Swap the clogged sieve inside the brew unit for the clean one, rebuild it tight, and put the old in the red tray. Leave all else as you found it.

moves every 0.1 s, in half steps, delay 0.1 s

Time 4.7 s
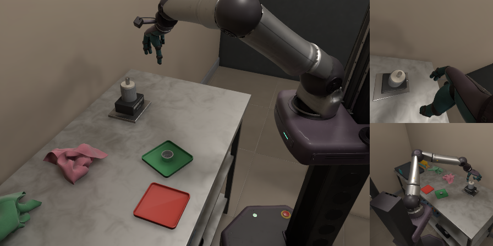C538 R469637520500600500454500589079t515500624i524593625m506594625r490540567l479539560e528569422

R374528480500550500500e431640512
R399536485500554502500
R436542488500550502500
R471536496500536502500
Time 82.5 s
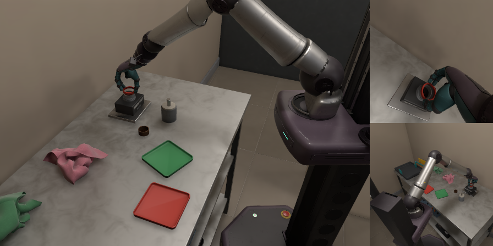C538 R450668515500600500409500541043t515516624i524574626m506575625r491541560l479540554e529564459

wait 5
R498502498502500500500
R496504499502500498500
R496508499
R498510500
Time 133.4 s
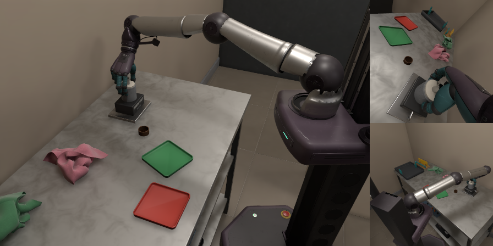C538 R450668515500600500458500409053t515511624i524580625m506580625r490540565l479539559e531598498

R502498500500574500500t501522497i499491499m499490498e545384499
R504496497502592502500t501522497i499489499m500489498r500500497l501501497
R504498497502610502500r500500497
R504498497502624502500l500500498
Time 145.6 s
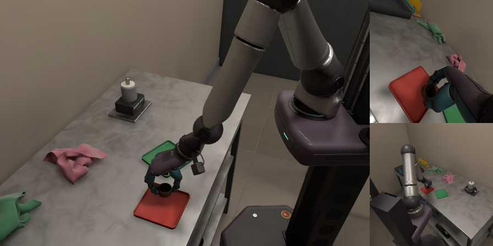C538 R490683399500600500400500498034t515520625i524569625m506569626r490541560l479541553e548550417

hold
hold
hold
R502500502t502507499r499501499
hold
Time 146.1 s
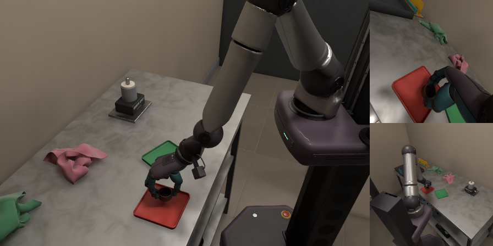C538 R490684399500600500400500498034t515520625i524569625m506569626r490541559l479541553e547551418

R500502502502500500500
R498508500504500497500
R498516500
R498524500504500497500
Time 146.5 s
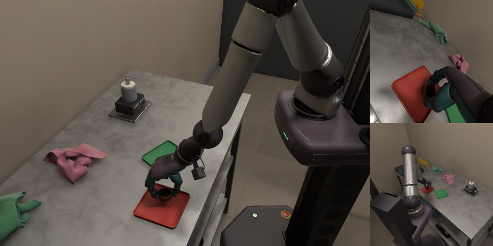C538 R489685399501600501400501498034t516520625i524569625m506569626r490542559l479541553e546552416

R498526502
R500520502
R502512502
hold
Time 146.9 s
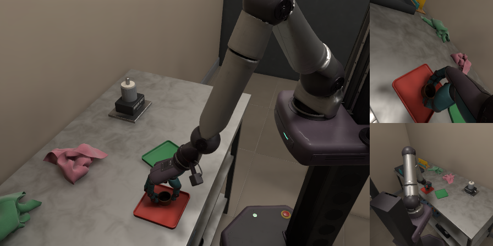C538 R489689399502600502400502498034t516520625i524569625m506569626r490542559l479541553e544555414

hold
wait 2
Rt499507499
R501498504
hold
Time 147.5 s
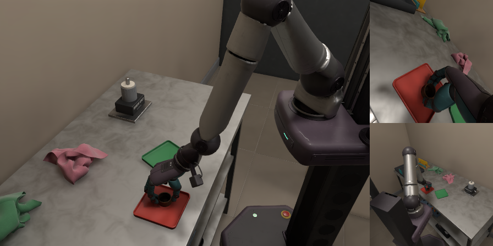C538 R489690399502600502400502498034t516520625i524569625m506569626r490542559l479541553e544555414

hold
hold
Rt501505499i499498499m500498499
Rt500502500i500499500m500499500
Rt500499500i500501500m500501500
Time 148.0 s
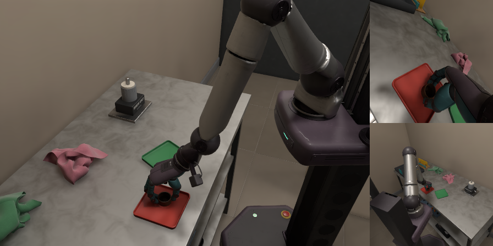C538 R489690399502600502400502498035t515520624i524569625m506569626r490542559l479541553e544555415

Rt500497500i500503500m500503500
R502488502t500495500i500505500m500505500
R502474502t500485500i500517500m500518500r500499503l500499502
R505444503t500489500i500515500m500515500r500499505l500499504
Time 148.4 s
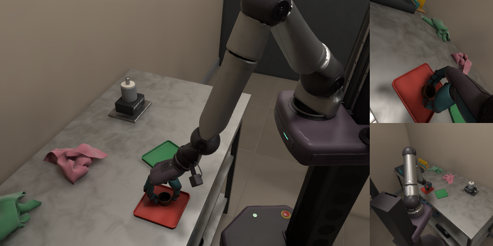C538 R489689399502600502400502498043t515516625i524573625m506574626r490542559l479541553e545554414

R507416503t500494500i500510500l500499504
R515400505r500500504l501499504
R524396509e613444474
R529408513r500500502e611454472
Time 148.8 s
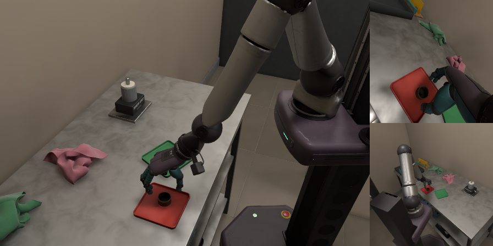C538 R490675400502600502400502498065t515507625i524586626m506587626r490540565l479539558e560544412

R529422511l500500501e583458508
R528434509e552458549
R527448511
R523458512
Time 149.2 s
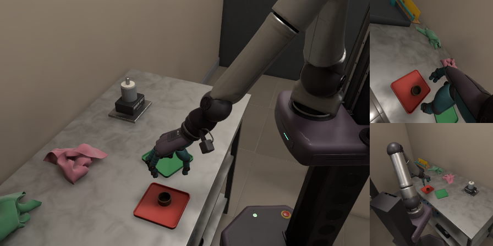C538 R495660401501600502400501498065t515507625i524586626m506587626r490540566l479539560e572536417

R516474507
hold
R504496501
hold
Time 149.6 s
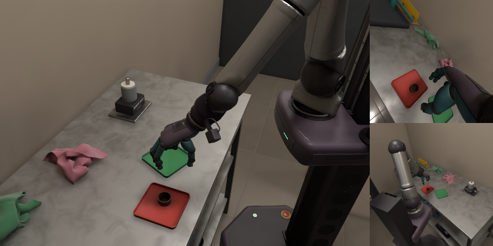C538 R497657402502600502400502498065t515507625i524586626m506587626r490540566l479539560e573534422

hold
hold
hold
hold
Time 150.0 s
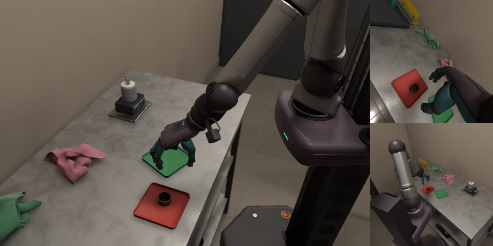C538 R497657402502600502400502498065t515507625i524586626m506587626r490540566l479539560e573534422

hold
hold
hold
hold
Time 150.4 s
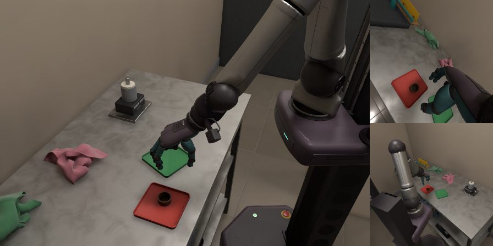C538 R497657402502600502400502498065t515507625i524586626m506587626r490540566l479539560e573534422

done
